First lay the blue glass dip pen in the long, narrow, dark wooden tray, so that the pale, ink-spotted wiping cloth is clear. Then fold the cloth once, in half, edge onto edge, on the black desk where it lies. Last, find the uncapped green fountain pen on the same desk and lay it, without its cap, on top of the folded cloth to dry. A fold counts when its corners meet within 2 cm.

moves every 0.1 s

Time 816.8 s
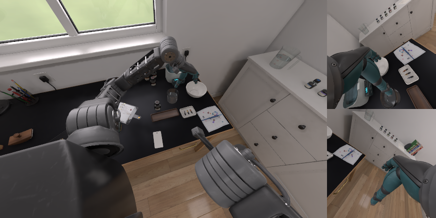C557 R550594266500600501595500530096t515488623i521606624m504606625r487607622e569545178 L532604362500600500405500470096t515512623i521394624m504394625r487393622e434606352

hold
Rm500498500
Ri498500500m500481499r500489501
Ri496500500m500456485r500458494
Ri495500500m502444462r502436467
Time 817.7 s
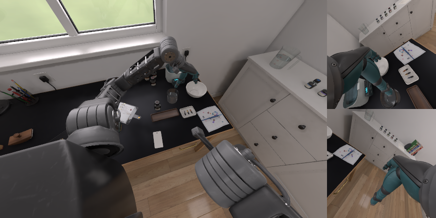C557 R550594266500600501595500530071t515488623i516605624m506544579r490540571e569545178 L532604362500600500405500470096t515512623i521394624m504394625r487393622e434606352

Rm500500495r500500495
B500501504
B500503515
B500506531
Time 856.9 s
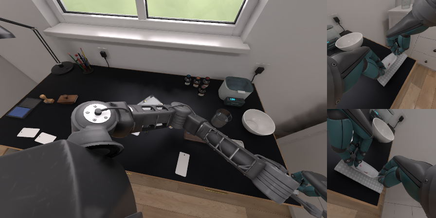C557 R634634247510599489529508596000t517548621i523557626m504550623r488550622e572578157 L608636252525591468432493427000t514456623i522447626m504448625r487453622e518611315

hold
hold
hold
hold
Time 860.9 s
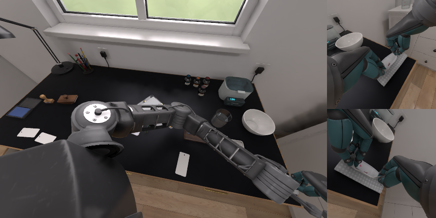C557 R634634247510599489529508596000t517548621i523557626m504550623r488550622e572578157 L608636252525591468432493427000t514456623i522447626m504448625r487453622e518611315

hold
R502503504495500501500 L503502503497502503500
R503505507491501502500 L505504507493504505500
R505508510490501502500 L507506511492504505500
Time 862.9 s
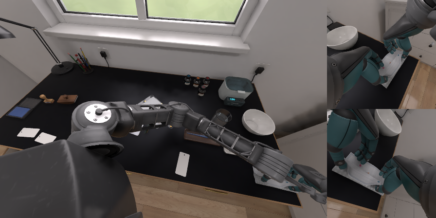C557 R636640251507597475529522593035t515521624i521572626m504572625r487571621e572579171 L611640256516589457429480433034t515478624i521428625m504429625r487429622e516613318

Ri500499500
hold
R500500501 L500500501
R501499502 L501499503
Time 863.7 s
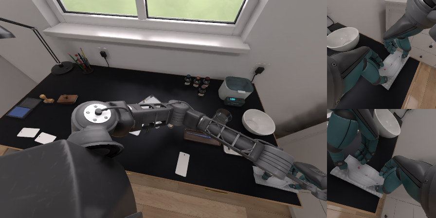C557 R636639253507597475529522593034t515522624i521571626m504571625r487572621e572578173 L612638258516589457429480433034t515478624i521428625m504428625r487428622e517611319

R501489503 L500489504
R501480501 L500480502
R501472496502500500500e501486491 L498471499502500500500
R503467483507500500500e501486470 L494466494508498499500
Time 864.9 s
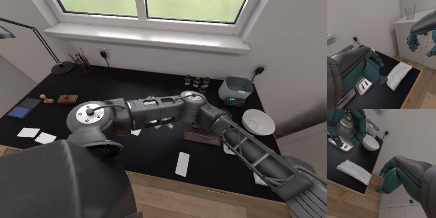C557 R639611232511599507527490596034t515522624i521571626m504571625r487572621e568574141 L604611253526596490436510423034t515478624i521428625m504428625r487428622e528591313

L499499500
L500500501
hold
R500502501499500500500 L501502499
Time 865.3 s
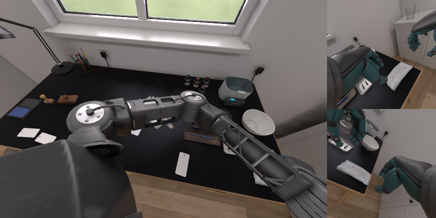C557 R639612232511599507527490596034t515522624i521571626m504571625r487572621e568574141 L604611253526596490436509423034t515478624i521428625m504428625r487428622e528591313

R498509503496500500500 L502508495496501501500
R494517507492500501500 L504516490492503502500
R490525511488501501500 L506525486488504502500
R489529513486502501500 L507529484485505502500
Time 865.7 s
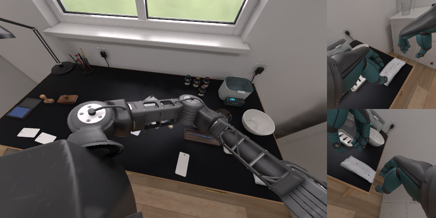C557 R636620235509599494528503596034t515522624i521571626m504571625r487572621e570574145 L606619248522595477433498426034t515478624i521428625m504428625r487428622e527595313

R490530512485501501500 L506531484484505502500
R492530510487501501500 L506530486486504501500e492519502
R495528506 L504529491491502501500
R497525503498500500500 L502527495
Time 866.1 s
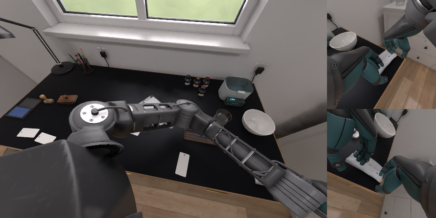C557 R633632238508598480529517594034t515522624i521571626m504571625r487572621e571575153 L608631242519590460430484431034t515478624i521428625m504428625r487428622e524603313

R499520500 L500522498
R499514500e500503501 L500514499
R500507500 L500507501
hold
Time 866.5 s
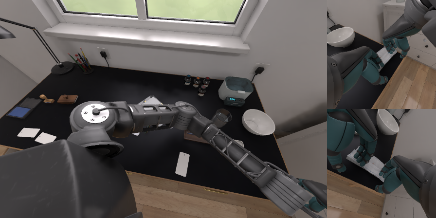C557 R633637238508598479529517594034t515522624i521571626m504571625r487572621e571577154 L608637242519590460430484431034t515478624i521428625m504428625r487428622e523606312

hold
hold
R500503500 L500503500
R500506501 L501506501
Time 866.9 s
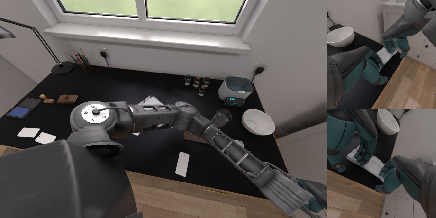C557 R633638238508598479529517594034t515522624i521571626m504571625r487572621e571577154 L608638242519590460430484431034t515478624i521428625m504428625r487428622e522607312

R500507501 L500507502
R500505501 L500505502
R500503500 L500503501
hold
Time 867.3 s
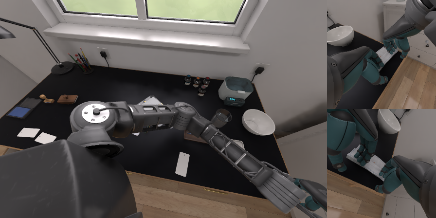C557 R633640239508598479529518594034t515522624i521571626m504571625r487572621e571578154 L608639242519590460430484431034t515478624i521428625m504428625r487428622e522608313

hold
hold
hold
L500501500
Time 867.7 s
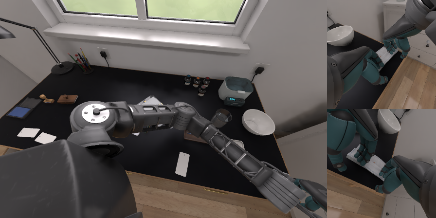C557 R633640239508598479529518594034t515522624i521571626m504571625r487572622e571578154 L608639242519590460430484431034t515478624i521428625m504428625r487428622e522608313

hold
R500501500
L500501500
hold
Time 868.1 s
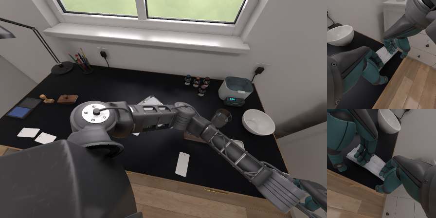C557 R633640239508598479529518594034t515522624i521571626m504571625r487572621e571579154 L608640242519590460430484431034t515478624i521428625m504428625r487428622e522608313

L500501500
hold
hold
hold
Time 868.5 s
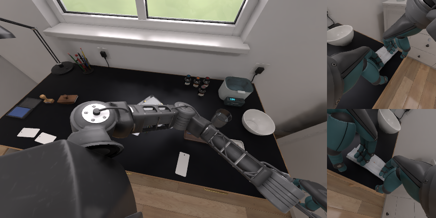C557 R633640239508598479529518594034t515522624i521571626m504571625r487572621e571579154 L608640242519590460430484431034t515478624i521428625m504428625r487428622e522608313

R500501500
hold
L500501500
hold
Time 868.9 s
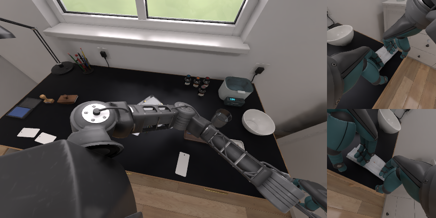C557 R633640239508598479529518594034t515522624i521571626m504571625r487572622e571579154 L608640242519590460430484431034t515478624i521428625m504428625r487428622e522608313

hold
hold
R500501500
L500501500
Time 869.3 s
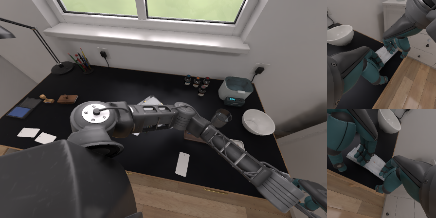C557 R633641239508598479529517594034t515522624i521571626m504571625r487572622e571579154 L608640242519590460430484431034t515478624i521428625m504428625r487428622e522608312

hold
L500501500
L500501500
hold
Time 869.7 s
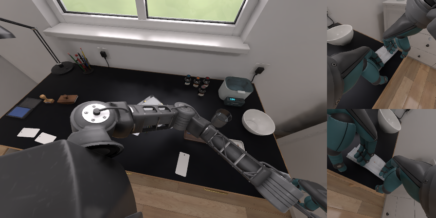C557 R633641239508598479529517594034t515522624i521571626m504571625r487572621e571579154 L608641242519590460430484431034t515478624i521428625m504428625r487429622e521608312

hold
hold
R501501502 L500500502
R501501504 L501500504
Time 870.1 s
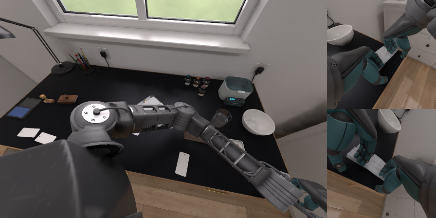C557 R633641239508598479529518594034t515522624i521571626m504571625r487572621e571579155 L608641243519590460430484431034t515478624i521428625m504428625r487429622e521608313

R501500506 L502500506
R502499507 L502500507
R502500507 L502500507
R502500507 L502500506
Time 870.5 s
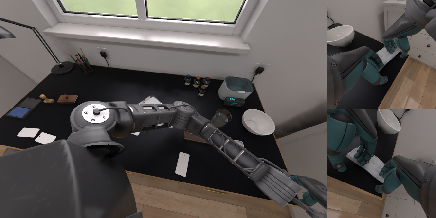C557 R634641242508598479529518594034t515522624i521571626m504571625r487572621e572579157 L609641246519590460430484431034t515478624i521428625m504428625r487429622e521608314

R502500505 L501500506
R501500505 L501500505
hold
hold
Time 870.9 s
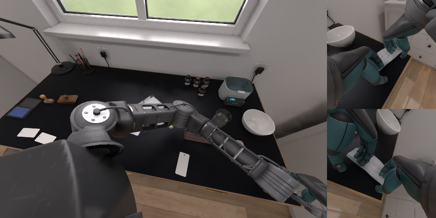C557 R634641244508598479529518594034t515522624i521571626m504571625r487572621e572579160 L609641247519590460430484431034t515478624i521428625m504428625r487429622e520608315

hold
hold
hold
hold
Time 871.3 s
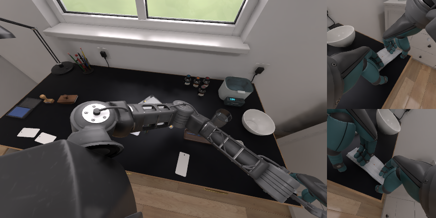C557 R634641243508598479529518594034t515522624i521571626m504571625r487572621e572579160 L609641247519590460430484431034t515478624i521428625m504428625r487429622e520608315

hold
R500501500 L500501500
hold
R500502500 L500502500
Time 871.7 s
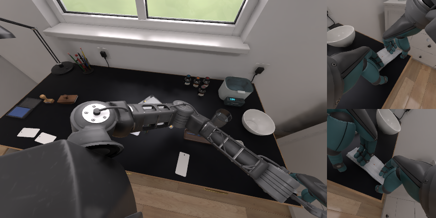C557 R634641243508598479529517594034t515522624i521571626m504571625r487572621e572580160 L610641247519590460430484431034t515478624i521428625m504428625r488429622e520608315

L500502500
R500501500 Lr500499500
hold
hold
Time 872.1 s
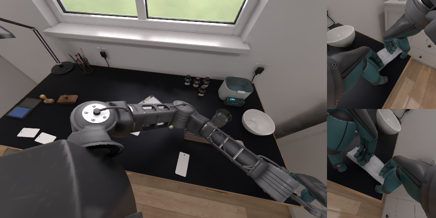C557 R634641243508598479529517594034t515522624i521571626m504571625r487572621e572580160 L610641247519590460430484431034t515478624i521428625m504428625r488429621e520608315

Lr500498501
R500501500
hold
hold
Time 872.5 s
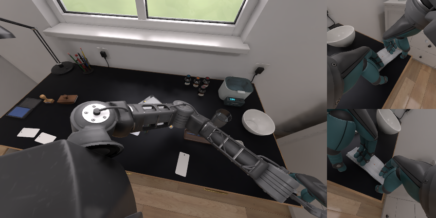C557 R634642244508598479529517594033t515522624i521570625m504571625r487572621e572580160 L610641247519590460430484431034t515478624i521428625m504428625r488429621e520608315

R499502499 Lr499497501
hold
Ri501501500
hold
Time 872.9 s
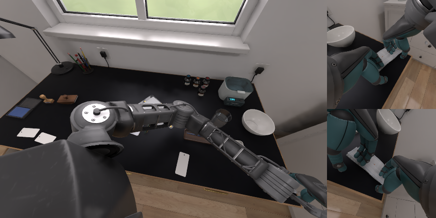C557 R634642244508598480529517594033t515522624i521570625m504571625r487572621e572580159 L610641247519590460430484431034t515478624i521428625m504428625r487429622e520608315

Ri501502500
R500501500
R500501502 L499502502r500496501
R499501506 L499502504
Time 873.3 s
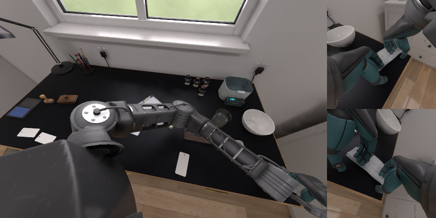C557 R634642244508598480529517594034t515522624i521570625m504571625r487572621e572580160 L610641248519590460430484431034t515478624i521428625m504428625r488429622e520608315

R499501510 L500502507
R500501514i500502501 L500502510
R501501517 L499502513
R500501519i499503501 L499502514r499496500
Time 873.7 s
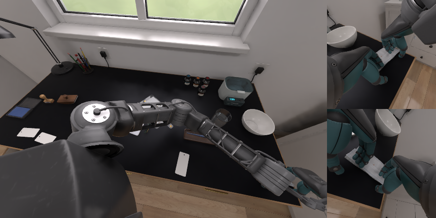C557 R635642250508598480529517594033t515522624i521570625m504571625r487572622e572580165 L610641252519590460430484431034t515478624i521428625m504428625r488429622e519608318

R500501519 L499501514
R500501518 L499501513
R500501516i500503500 L500502511r499497501
R500501513 L500502509r499498501
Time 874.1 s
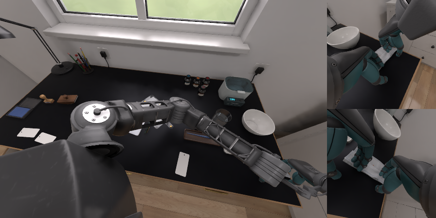C557 R635642257508598480529517594034t515522624i520571625m504571625r487572622e572581173 L610641256519590460430484431034t515478624i521428625m504428625r487427621e517609321

R500501509i501503500 L500502508
R500501507 L499502506r499498501
R500501504 Lr499498501
hold
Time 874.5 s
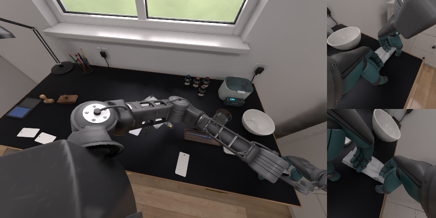C557 R635642260508598480529517594034t515522624i521572625m504571625r487572622e571581177 L610641258519590460430484431034t515478624i521428625m504428625r487428621e516609322

Lr499499501
hold
Rt505500500 L499502501
Rt514499500 Lr500498501
